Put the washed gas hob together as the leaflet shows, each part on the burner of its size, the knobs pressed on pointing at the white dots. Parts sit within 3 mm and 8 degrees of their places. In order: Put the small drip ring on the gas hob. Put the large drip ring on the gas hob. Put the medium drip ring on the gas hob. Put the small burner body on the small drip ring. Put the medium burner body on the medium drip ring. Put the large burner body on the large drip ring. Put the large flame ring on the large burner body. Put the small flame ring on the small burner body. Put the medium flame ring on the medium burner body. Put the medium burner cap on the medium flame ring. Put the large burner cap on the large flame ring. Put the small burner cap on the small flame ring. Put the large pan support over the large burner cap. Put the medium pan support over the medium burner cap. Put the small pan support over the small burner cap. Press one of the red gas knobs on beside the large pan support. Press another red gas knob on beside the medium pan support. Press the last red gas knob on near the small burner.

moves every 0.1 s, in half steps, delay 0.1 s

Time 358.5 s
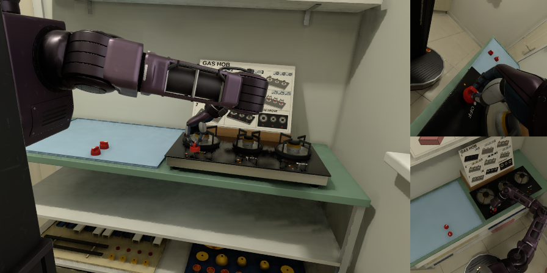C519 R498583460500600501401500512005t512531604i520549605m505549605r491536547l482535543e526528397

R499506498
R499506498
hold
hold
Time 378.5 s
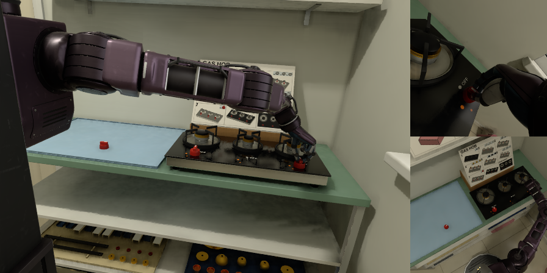C519 R587586449502600498600498491005t513531604i520549605m506548606r491536547l482535542e527525392

hold
R497496500t501509497i499496499m500495498
R497498500t500501500i500499500m500499500
Rt500498500i500502500m500502500
Rt500496500i500504500m500504500
R497494500t500495499i500506499m500507499r500500501l500500501
R499490498t500495500i500505500r500497503l500499502
R499480498t500497500i500503500r500498505l501498505
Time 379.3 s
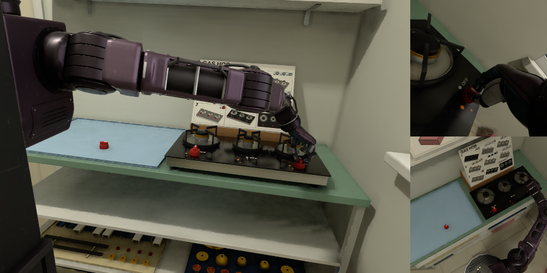C519 R587586449502600498600498491013t513527604i520552605m506552606r492536547l482535542e527525392

R496472498m500501500r500499503l500499503
R496466501r500500502
R496466501r500500502l500500501
R497476500l500500502
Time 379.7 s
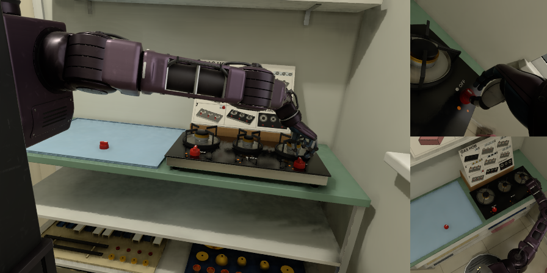C519 R587581449502600498600498491019t512524604i520555605m506556605r492534551l482534546e527524391

Rr500500502
Rr500500502
Rr500500502l501499502
hold
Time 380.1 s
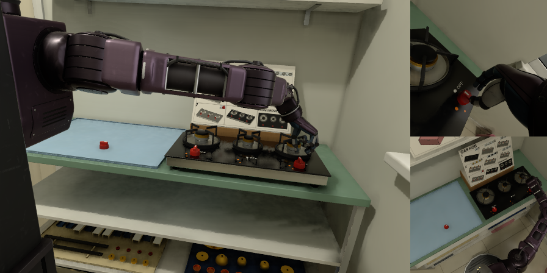C519 R587579449502600498600498491019t512524604i520555605m506555605r492533554l482533548e528523391

R494494502500498500500
R488484504500494500500
R483474511500488500500
R475470517500482500500
R466472528500476500500
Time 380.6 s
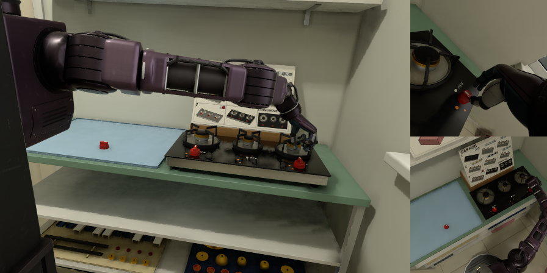C519 R585576450502600498600498494019t512524604i520555605m506555605r492534555l482533550e528522390

R456474538500472500500
R447476546500468500500
R441478551500462500500
R436482555501460502500
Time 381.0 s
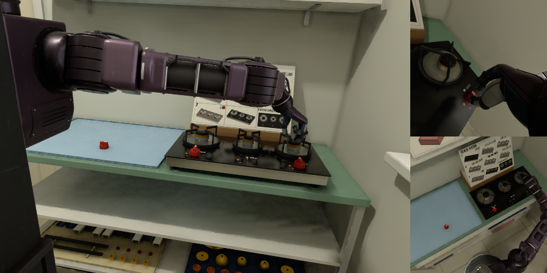C519 R578571457503600498599498512019t512524604i520555605m506555605r492534555l482533550e528521389

R433488557500458503500
R429492558500458503500
R426492558500458500500e497496515
R421494554500458500500
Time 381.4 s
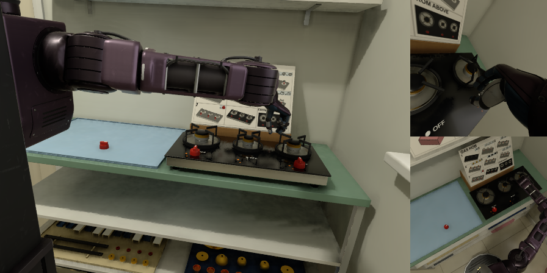C519 R565569468502600499592499538019t512524604i520555605m506555605r492534555l482533550e528521390

R417496550500458500500
R411500546500458503500
R409498546500458503500
R404498547501458502500
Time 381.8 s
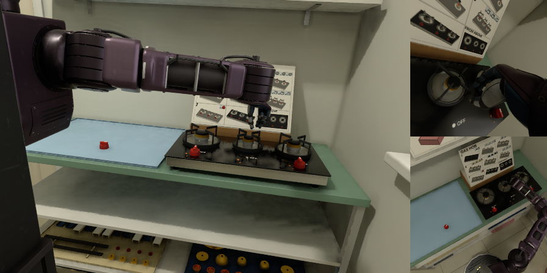C519 R549568478502600499578499562019t512524604i520555605m506555605r492534555l482533550e527521393

R402496544500460500500
R395496542500460500500e493500529
R389496539500460500500
R387496535500462500500
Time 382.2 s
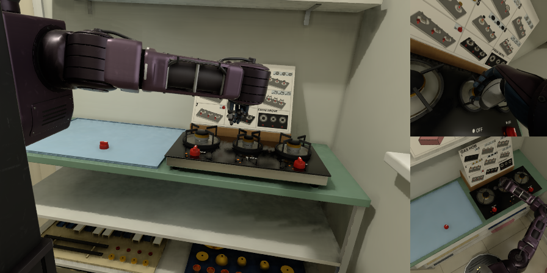C519 R530568486502600499559499581019t512524604i520555605m506555605r492534555l482533550e526522398

R386498531500464500500
R387500525498466501500
R386504521500468503500
R383506518501472502500e480506542
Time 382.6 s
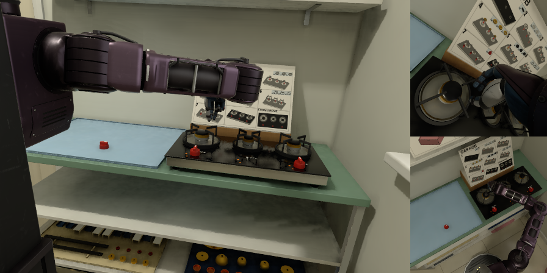C519 R508568492502600500538499593019t512524604i520555605m506555605r492534555l482533550e523523405

R383508518501474502500
R380510518500476500500
R382512514500480500500
R384512510500482500500
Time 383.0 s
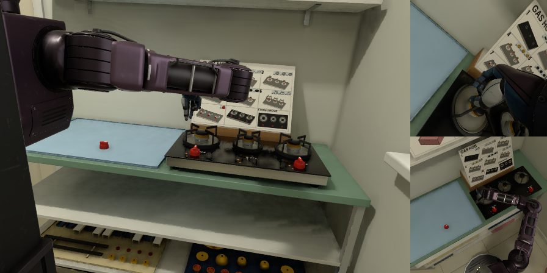C519 R486569496502600500520499598019t512524604i520555605m506555605r492534555l482533550e519525415

R384514507500484500500e462512554
R383516505500486500500
R383516505500488500500e450498559
R380518505500490500500e444486561
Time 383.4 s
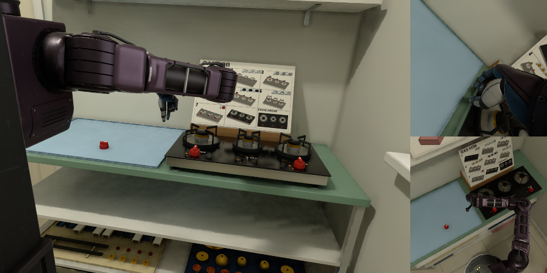C519 R464573498502600500510499600019t512524604i520555605m506555605r492534555l482533550e511528425

R384522504500492500500e440480562
R385526501501492502500e434480562
R389524500501494502500e430480557
R392526500500496500500e422486553
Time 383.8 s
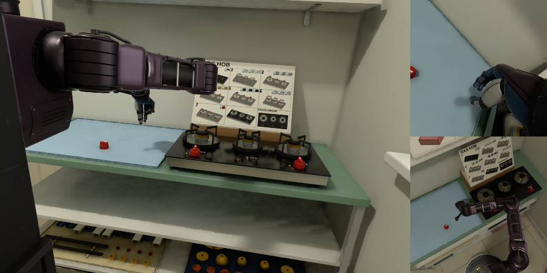C519 R442577499502600500504500600019t512524604i520555605m506555605r492534555l482533550e499525438

R395532501500496500500
R402536500e421510539
R415538497500498500500e426504532
R429536498
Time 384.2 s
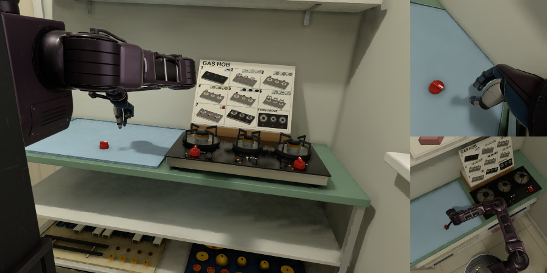C519 R422583499502600500501500600019t512524604i520555605m506555605r492534555l482533550e484525447

R440538500
R453538500
R465536498
R477528498
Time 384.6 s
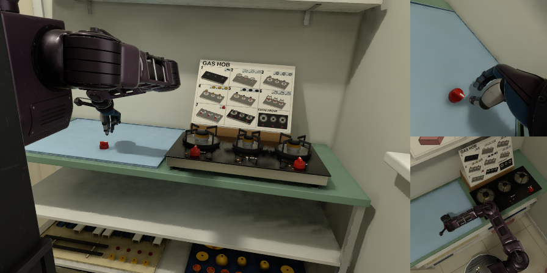C519 R410590499502600500501500600019t512524604i520555605m506555605r492534555l482533550e473528451

R485522497
R493514498e491504502
R496508498
hold
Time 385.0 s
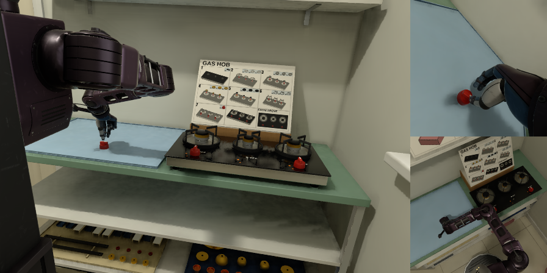C519 R407595499502600500501500600019t512524604i520555605m506555605r492534555l482533550e469531451

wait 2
R496502495
R496504493
R495508491
R496510493
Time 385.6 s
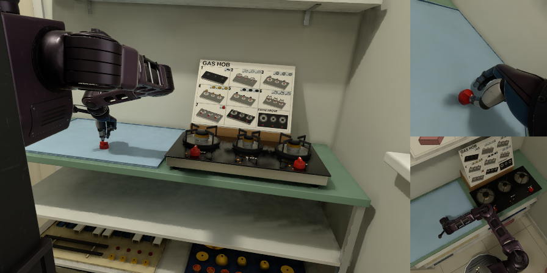C519 R407596499502600500501500600019t512524604i520555605m506555605r492534555l482533550e469531451

R496514495
R497514497
R499512498
R499508498
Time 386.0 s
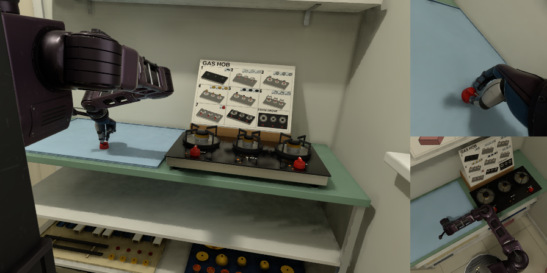C519 R406598498502600500501500600019t512524604i520555605m506555605r492534555l482533550e468533451

R499506498
R499504498
hold
hold
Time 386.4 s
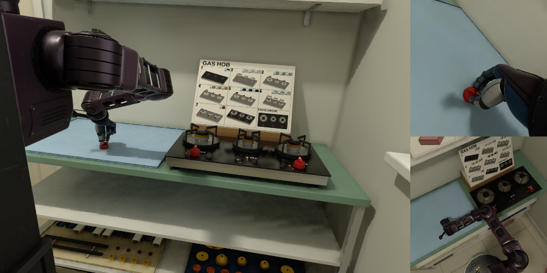C519 R406600498502600500501500600019t512524604i520555605m506555605r492534555l482533550e468534450

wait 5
Rt500504500i500495500m500495500
hold
Rt500504500i500495500m500495500
Rt500504500i500495500m500495500
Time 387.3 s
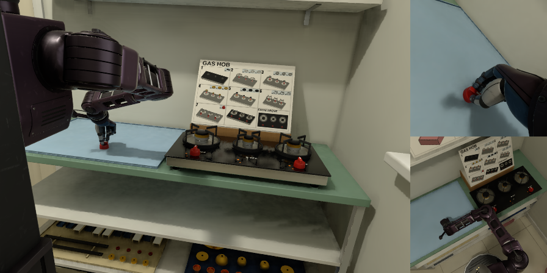C519 R406600498502600500501500600012t513527604i520551605m506551605r492534555l482533550e468534450

Ri500495500m500495500
Rt500504500i500494500m500495500
Rt500503499i500498499m499498499
Rt501511497i499496498m499496498r500501499l500501499
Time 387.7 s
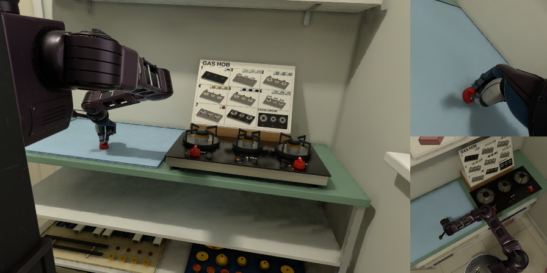C519 R406600498502600500501500600007t512528605i520547606m506548606r492534555l482533550e468534450

Rt502518493i498494497m499494496r500500497l500500498
Rt502518493i498492497m499493496
Rt502518493i498490497m499491496r500500498l501500498
R500498497r500500498l501501498
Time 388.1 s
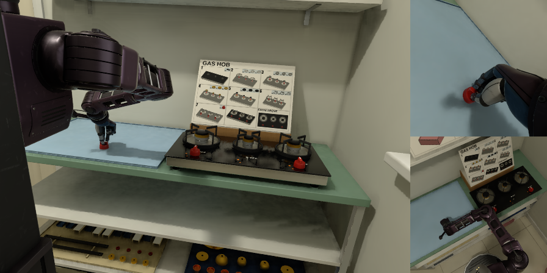C519 R406600498502600500501500600005t513530604i520548606m505548605r492534553l482533548e468534450

R500492497i498490496r500500498
R502482496500498500500r500500498l500500498
R506470495500494500500
R514460491500490500500r500500498l500500498
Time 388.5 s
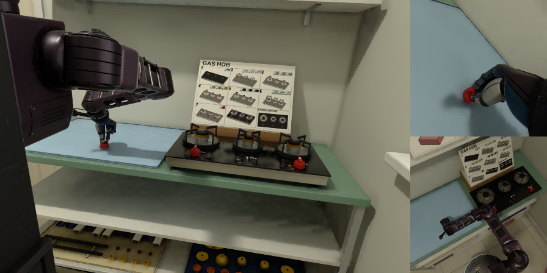C519 R407598498502600500500500600005t512530604i519547606m504547605r492534551l483533546e469533450

R524454488500486500500
R534454485500480500500e555458491
R546456481500474500500r500501498l500501499
R555458476500468500500
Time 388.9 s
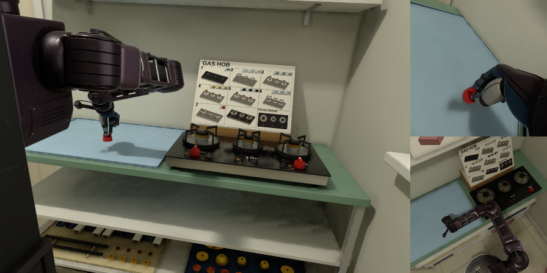C519 R412590495502600501489499599005t512530604i519547606m504547605r492534549l482534544e476527450

R561462471500464500500
R564466468500462500500
R567470468500460500500e583460450
R570470469500460500500
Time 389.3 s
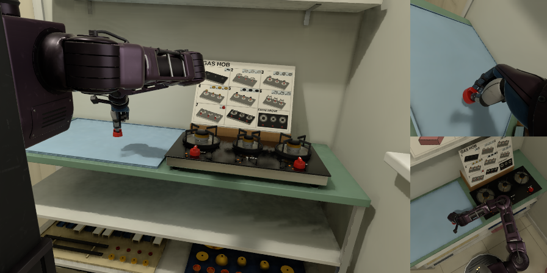C519 R424583490501600502466499594005t512530604i519547606m504547605r492535548l482534543e492520443

R570474469498460501500t501517493r500501499l500501499
R573480466497460500500
R576484466499460498500
R577486465499462498500
